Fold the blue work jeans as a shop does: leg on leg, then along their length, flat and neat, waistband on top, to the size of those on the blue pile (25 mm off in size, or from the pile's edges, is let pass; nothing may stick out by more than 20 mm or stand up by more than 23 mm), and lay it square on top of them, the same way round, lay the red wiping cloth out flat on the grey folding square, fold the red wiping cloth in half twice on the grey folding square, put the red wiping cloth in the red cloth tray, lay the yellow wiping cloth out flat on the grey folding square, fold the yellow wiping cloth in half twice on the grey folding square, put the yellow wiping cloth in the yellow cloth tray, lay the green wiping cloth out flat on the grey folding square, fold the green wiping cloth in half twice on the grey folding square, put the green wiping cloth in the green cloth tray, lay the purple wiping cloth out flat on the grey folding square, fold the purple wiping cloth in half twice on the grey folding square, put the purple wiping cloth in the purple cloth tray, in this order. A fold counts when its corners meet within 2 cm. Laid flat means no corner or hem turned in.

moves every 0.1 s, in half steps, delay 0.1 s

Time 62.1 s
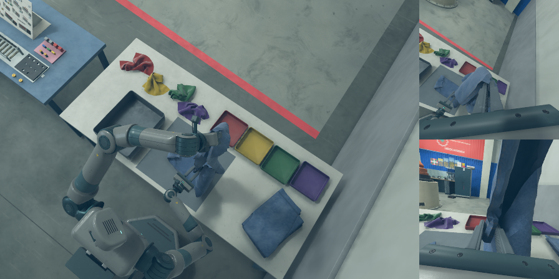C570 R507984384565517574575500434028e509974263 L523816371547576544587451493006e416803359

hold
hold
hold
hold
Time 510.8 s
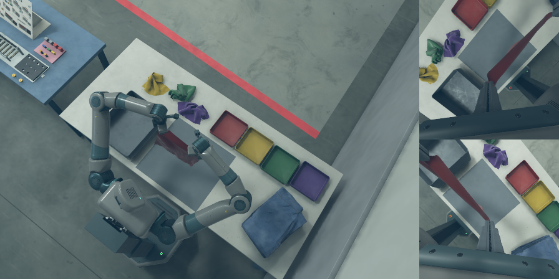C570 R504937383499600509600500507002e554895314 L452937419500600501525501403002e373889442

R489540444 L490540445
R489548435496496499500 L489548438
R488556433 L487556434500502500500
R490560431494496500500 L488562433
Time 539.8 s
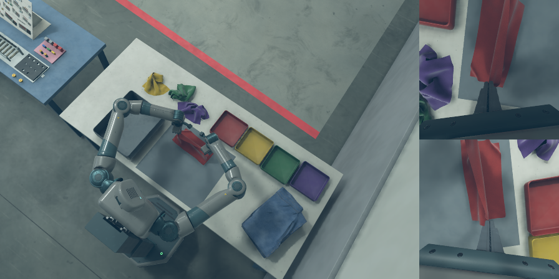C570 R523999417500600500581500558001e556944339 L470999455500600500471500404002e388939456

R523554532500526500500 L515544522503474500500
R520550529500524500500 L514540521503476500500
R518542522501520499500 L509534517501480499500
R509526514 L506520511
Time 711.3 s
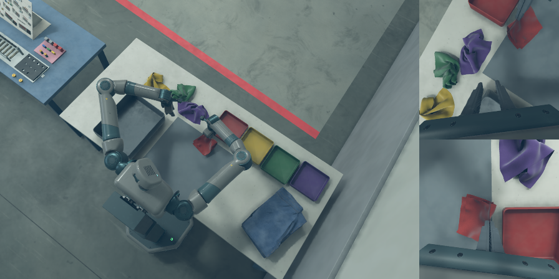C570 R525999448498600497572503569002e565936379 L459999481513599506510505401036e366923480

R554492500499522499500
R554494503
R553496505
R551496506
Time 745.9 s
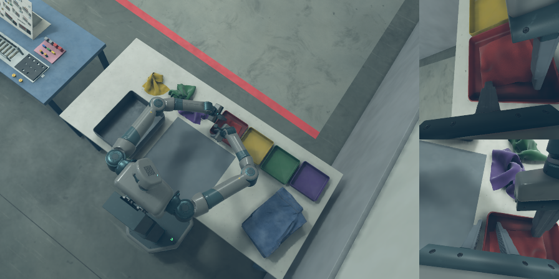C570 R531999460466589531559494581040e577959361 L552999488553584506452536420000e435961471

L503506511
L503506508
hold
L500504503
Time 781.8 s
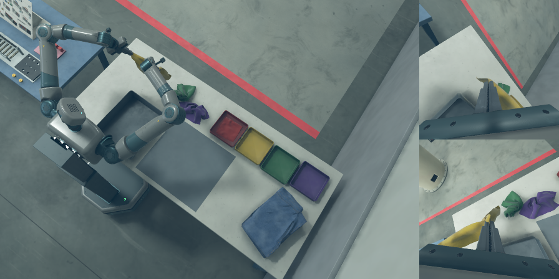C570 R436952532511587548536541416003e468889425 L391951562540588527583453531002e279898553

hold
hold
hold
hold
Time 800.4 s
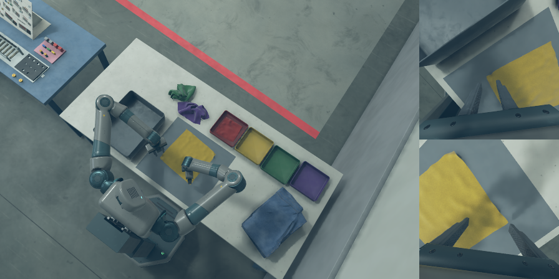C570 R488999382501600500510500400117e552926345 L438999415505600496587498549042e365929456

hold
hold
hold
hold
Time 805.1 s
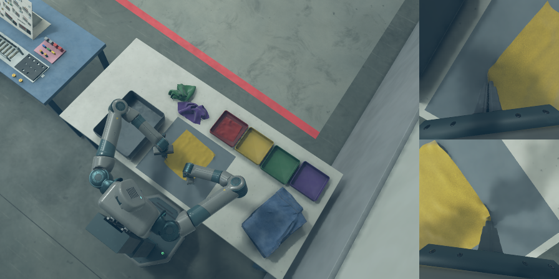C570 R490999375501600500510499400000e557939341 L446999415500600500599500513002e382942457

R500504503 L500504500
R500502500 L500502500
R500500500 L500500500
R499496499 L500496500
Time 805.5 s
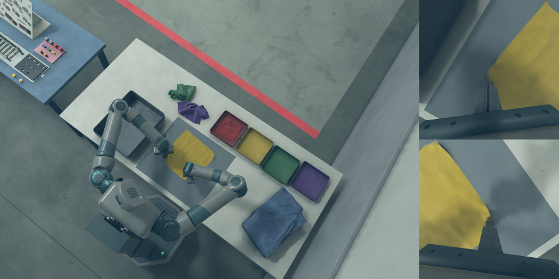C570 R490999376501600499510499400000e557939342 L447999415500600500599500513002e382942457

R500490500 L501490501
R504482501 L504482504
R509472508 L508470510
R513462515 L512462514
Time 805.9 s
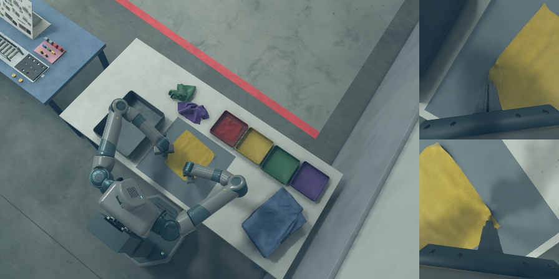C570 R490999376501600500510499400000e557938341 L447999416500600500599500513002e382941457

R517458523 L517458520
R520454529 L521454525
R523454532499500501500 L525454529
R526454534e501464490 L527454533497500503500
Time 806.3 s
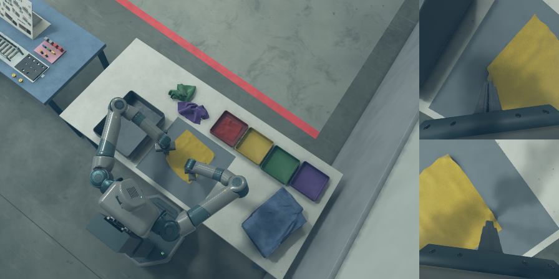C570 R493999380500600500510500400000e557934340 L450999419500600500599500513002e382937457

R532454540496500504500 L532456540496500504500e511470497
R533456544495500506500 L534456542493500505500
R535460548493500507500 L535460545493500505500
R536466549492500506500 L536464546492500506500
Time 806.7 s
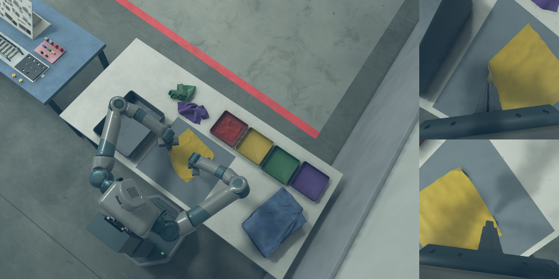C570 R498999386498600497510497401000e558928338 L455999425497600497599503513002e383932456

R539470549490500508500 L539470549490500508500
R541472551490500508500 L541474551490500508500
R536476544490500508500 L536478546490500508500
R528482534492500506500 L529482537
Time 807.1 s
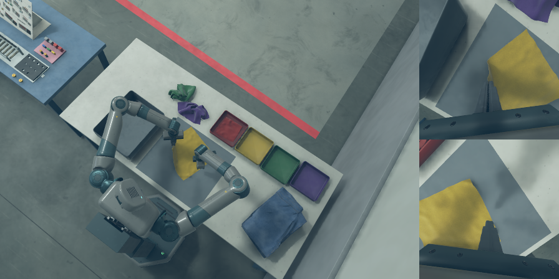C570 R504999394494600492510493401000e558927338 L461999433493599492599508513002e386931456

R515488522 L518488522496500504500
hold
L503496503
hold
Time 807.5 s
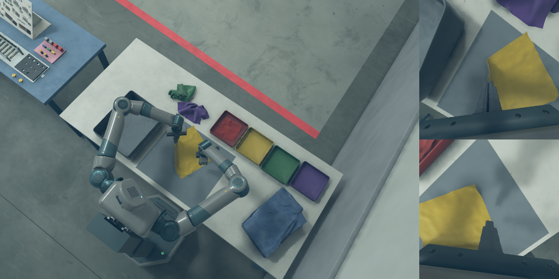C570 R507999398492599489510490401000e557928339 L464999437491599489599510513002e389932455

hold
hold
hold
hold
R498498496501496501514 L494500497
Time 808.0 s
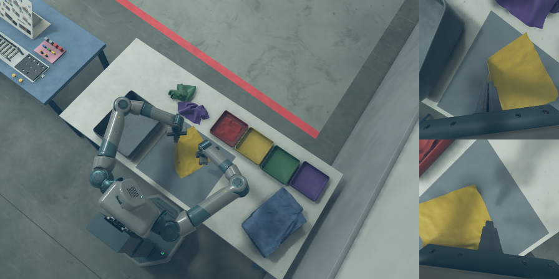C570 R507999398492599489510490401000e557928339 L464999437491599489599510513002e390932455

R497498494501492501511 L487502496501502499500
R492498490503484500500 L476506494503506497500
R487498488503476500505 L466510493503508497500e472498504
R481498482506466500500e499496501 L456514492504512496500
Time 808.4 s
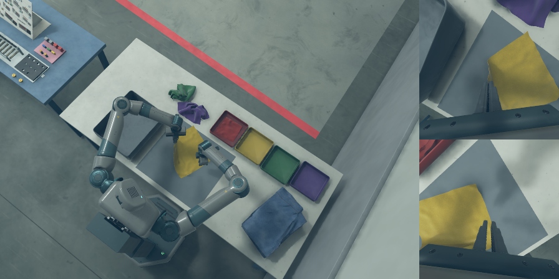C570 R507999397492599490515491402013e557928339 L462999437492599490599509511002e388932455

R479498481506460500506 L450516490504512496500
R478496477507454501500 L447520487504514496500
R478498474507450501506 L444522484504514496500
R478496474508448500500 L448524483504514496500
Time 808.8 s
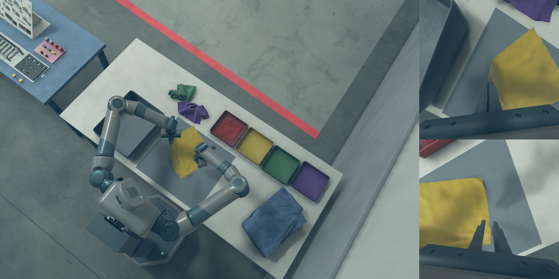C570 R504999395494599491536494407028e557927338 L455999436494600493600507505002e382931456

R479498475508448500500 L452522481504512496500
R479496478507450501500 L461522481504510496500
R481496480506452500500 L469520480
R482498481506452500500e497498503 L475520480503504497500
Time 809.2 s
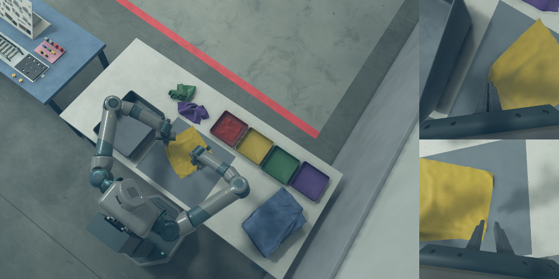C570 R500999391496600494560498420028e558927337 L448999433496600495600504499002e375933457

R482500481506452500505 L481520480503504497500
R484500482506450500500 L481520480503502497500
R484500482504448498500 L482520481503502497500
R484500482504448498497 L482520481503502497500
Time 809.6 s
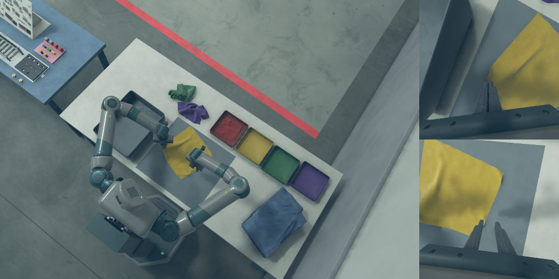C570 R498999389497600496579500439033e558927337 L445999430497600497600502497002e372935457

R482500484504448498500 L484520482503502497500
R485500484504448498500 L484518482503502497500
R487500485504450498500e497498503 L485514484
R488500484504450498500 L486512482503500497500
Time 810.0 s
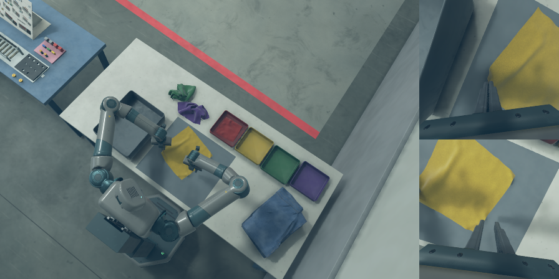C570 R496999386499600498593500463030e558927338 L442999428499600498600501496002e370937458

R488500486504452498500 L489510482
R488500486503452500505 L489510482503498500500
R490500488503450500503 L492508482
R488502486500450500500 L494508483500496500500e508504500
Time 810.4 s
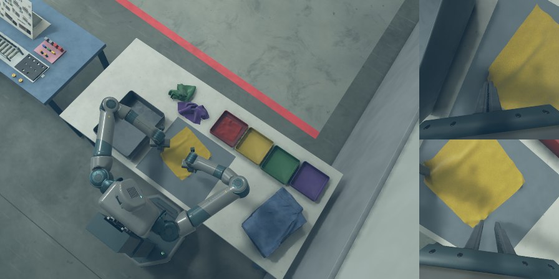C570 R494999385500600500599500489034e558927338 L440999425500600500600500497002e369939458

R488502484500448500500 L495508482500496500500
R488502484500448500500 L495508482500494500500
R488502484500446500503e496498504 L493508480
R488502486500448500500 L495506479500494500500
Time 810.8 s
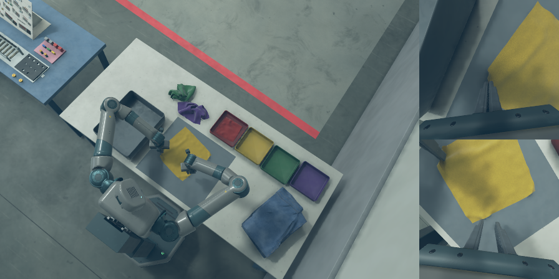C570 R492999383500600500599500517033e557927338 L440999423500600500600500499002e370939458

R488500486500448500500 L496504480
R488500489500450500500 L498504482500496500500
R490500491500454500503 L499504483500496500500
R490502491500458500500 L499504483500496500500
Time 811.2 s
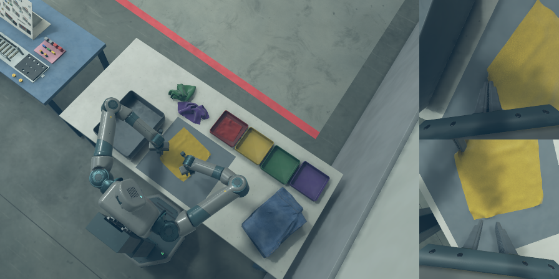C570 R490999381500600500590500544039e557926339 L439999420500600500600500501002e371940458

R491502489500462500500 L499504486500496500500
R492502490500466500500 L498502487
R494500492500472500503 L498502490500498500500
R495500493500478500500 L498500490500498500500
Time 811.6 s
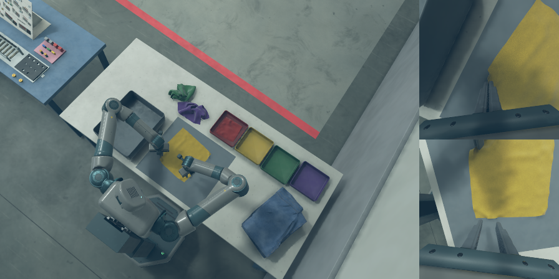C570 R489999380500600500579500561042e556927340 L439999418500600500600500503002e372942458

R497500494500486500500
R498500496500492500500
hold
hold
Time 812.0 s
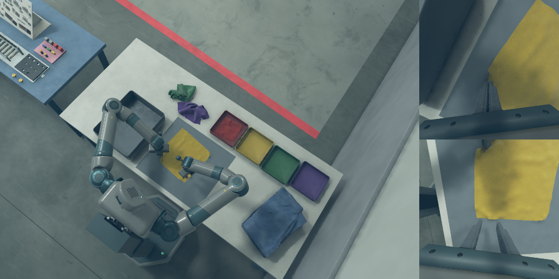C570 R489999379500600500574500567042e556927340 L439999418500600499600500504002e372942458

hold
R496508496500498500503e497502506
R491520492500496500500
R485540487500492500495
R481556482500490500494
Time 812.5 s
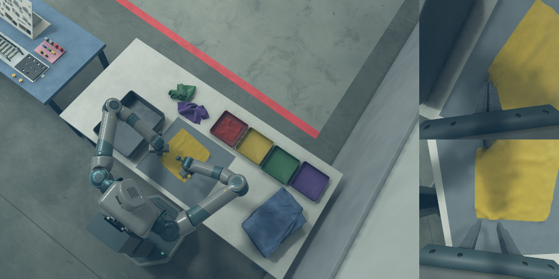C570 R488999379500600500573500568045e556927340 L439999418500600499600500504002e372942458

R479566481500488500500
R479566484501488501500
R484558488
R488548492
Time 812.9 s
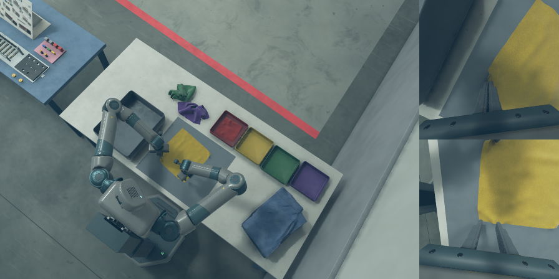C570 R486999377500600500569500572039e555934344 L439999418500600499600500504002e372942458

R494536495501498499500
R497530497
R500522497
R500518497
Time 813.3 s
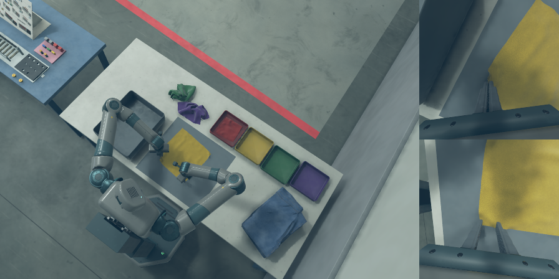C570 R484999376500600500568500574039e554940345 L439999418500600499600500504002e372942458

R498512496
hold
R500506497500500500497 L500500497
R500506497
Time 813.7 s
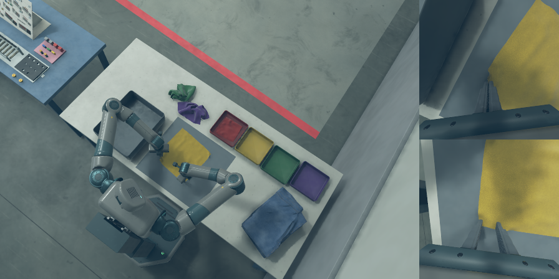C570 R484999376500600500568500574039e554942346 L439999418500600499600500504002e372942458

hold
hold
R501506499500500500496
hold
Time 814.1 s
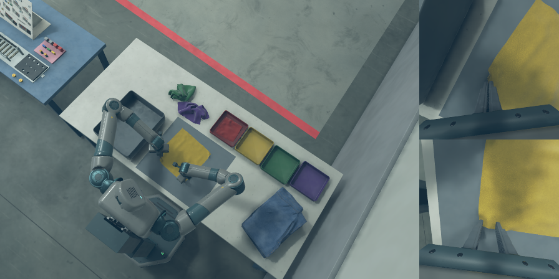C570 R484999376500600500568500574032e554942346 L439999417500600499600500504002e373942458

R503506500500500500496
R506506503
R507506504500500500496
R509506505e500496500
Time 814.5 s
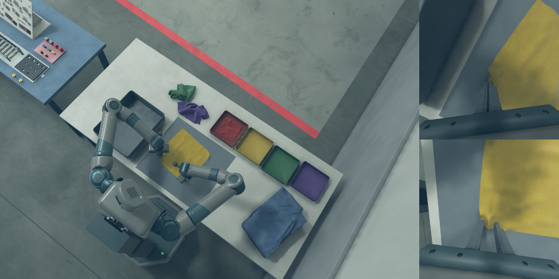C570 R484999376500600500567500574024e554942345 L439999417500600499600500504002e373942458

R507506504500500500495
R507506504
R504506504
hold
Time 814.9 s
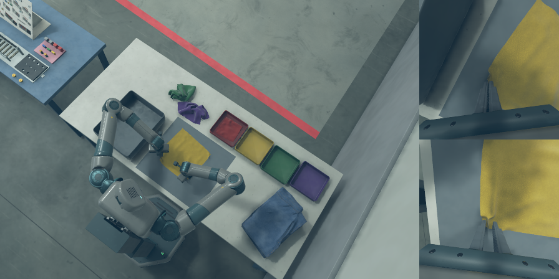C570 R485999377500600500567500574019e554940345 L439999417500600499600500504002e373942458

hold
hold
R501506499
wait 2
R503506500500500500495
R504506501500500500490
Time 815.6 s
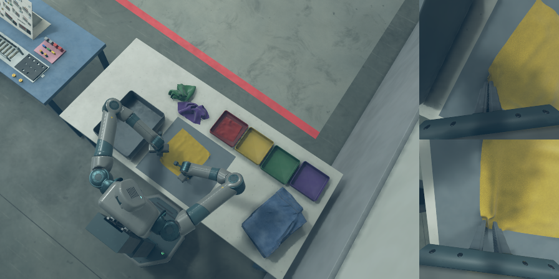C570 R486999378500600500567500574019e554940345 L439999417500600499600500504002e373942458

R506506503
R506506505500500500497
R507506507
R509506505
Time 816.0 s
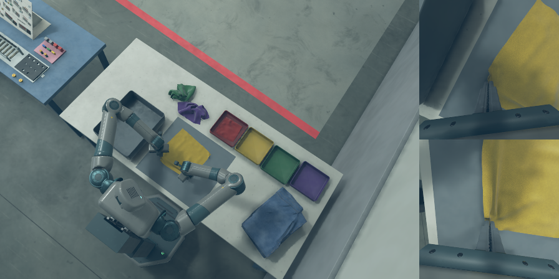C570 R486999378500600500567500574003e554940345 L439999417500600499600500504002e373942458

hold
hold
hold
hold
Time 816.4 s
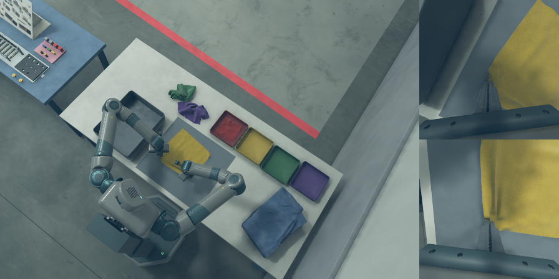C570 R487999379500600500567500574003e555940345 L439999417500600499600500504002e373942458

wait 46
R501504499
R501502499
R501500499
R501496499
R501490499 L500494497
R500484497500500500495 L500488497
R500472494 L497476494
